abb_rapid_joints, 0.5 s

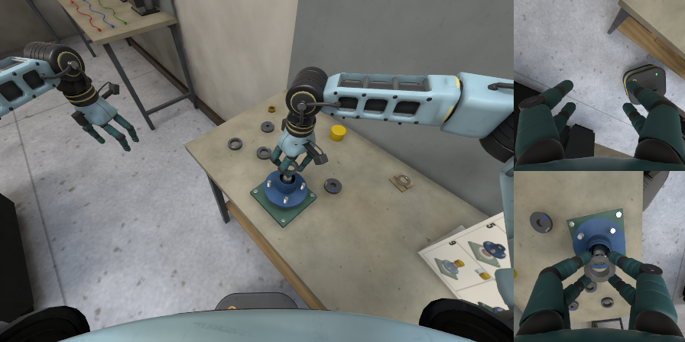R joints 98 34 -102 103 -85 81 129, 452 -97 178, -1 0 -100, -49 87 1, 20, tips 19 -17 130, 19 19 131, -19 20 131, -19 -19 130. L joints 97 56 -102 72 -84 84 -95, 550 395 187, 0 0 -100, -34 -94 0, 71, tips 19 44 131, 19 -43 131, -19 -44 131, -19 44 131. Torso joints 782. Base. Camera 127 1 621, 57 -1 -82, -2 -100 0
T_ROB_R: MoveAbsJ [97.6,33.9,-102.4,103.0,-85.2,80.7,128.6], vmax, fine, tool0;
T_ROB_R: g_MoveTo 20.2;
T_ROB_R: Set_thumb [18.8,-17.4,130.4];
T_ROB_R: Set_index [18.6,19.0,130.7];
T_ROB_R: Set_middle [-18.6,19.8,130.7];
T_ROB_R: Set_ring [-18.6,-18.9,130.4];
T_ROB_L: MoveAbsJ [96.6,55.9,-102.4,71.9,-84.2,84.4,-94.8], vmax, fine, tool0;
T_ROB_L: g_MoveTo 71.3;
T_ROB_L: Set_thumb [18.6,44.0,131.1];
T_ROB_L: Set_index [18.6,-43.4,131.3];
T_ROB_L: Set_middle [-18.6,-44.1,131.1];
T_ROB_L: Set_ring [-18.6,44.2,131.1];
Set_torso [782.3];
Set_base [0.0,0.0,0.0];

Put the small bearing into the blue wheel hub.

T_ROB_R: MoveAbsJ [96.2,33.4,-103.3,102.3,-86.8,79.2,128.6], vmax, fine, tool0;
T_ROB_R: g_MoveTo 5.2;
T_ROB_R: Set_thumb [18.1,-8.2,127.4];
T_ROB_R: Set_index [18.6,3.1,124.6];
T_ROB_R: Set_middle [-18.6,4.9,125.0];
T_ROB_R: Set_ring [-18.6,-5.2,125.6];
T_ROB_L: g_MoveTo 71.7;
T_ROB_L: Set_thumb [18.6,44.3,131.1];
T_ROB_L: Set_index [18.6,-43.8,131.3];
T_ROB_L: Set_middle [-18.6,-44.4,131.1];
T_ROB_L: Set_ring [-18.6,44.5,131.1];
